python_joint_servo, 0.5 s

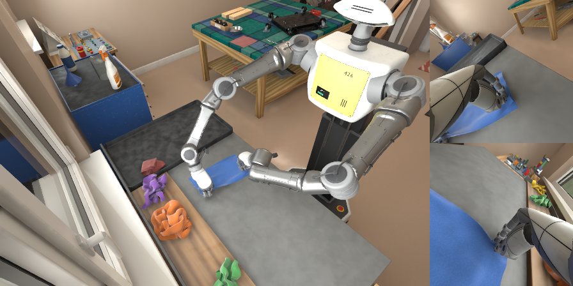R joints 73 32 -127 44 2 46 69, 710 -167 17, -1 -4 -100, 6 100 -4, 1, tips 16 37 134, 24 53 135, 6 54 136, -11 52 131. L joints 65 20 -91 77 -85 30 143, 471 -151 29, 0 -5 -100, 6 100 -5, 0, tips 19 -52 130, 24 -59 133, 6 -50 133, -11 -55 132. Torso joints 792. Base. Camera 1027 448 1061, -37 -59 -72, -81 59 -7
right.servo_j([1.278, 0.561, -2.218, 0.767, 0.037, 0.802, 1.209])
right.gripper.move(0.001)
right.move_thumb(0.016, 0.037, 0.134)
right.move_index(0.024, 0.053, 0.135)
right.move_middle(0.006, 0.054, 0.136)
right.move_ring(-0.011, 0.052, 0.131)
left.servo_j([1.128, 0.346, -1.586, 1.336, -1.488, 0.519, 2.502])
left.gripper.move(0.000)
left.move_thumb(0.019, -0.052, 0.130)
left.move_index(0.024, -0.059, 0.133)
left.move_middle(0.006, -0.050, 0.133)
left.move_ring(-0.011, -0.055, 0.132)
torso.move(0.792)
base.move(0.000, 0.000, 0.000)

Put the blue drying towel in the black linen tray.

right.servo_j([1.270, 0.556, -2.217, 0.755, 0.040, 0.804, 1.204])
right.move_thumb(0.018, 0.059, 0.127)
right.move_index(0.021, 0.040, 0.130)
right.move_middle(0.006, 0.046, 0.132)
left.servo_j([1.127, 0.342, -1.585, 1.329, -1.486, 0.520, 2.497])
left.move_thumb(0.019, -0.061, 0.126)
left.move_index(0.024, -0.053, 0.131)
left.move_middle(0.006, -0.048, 0.132)
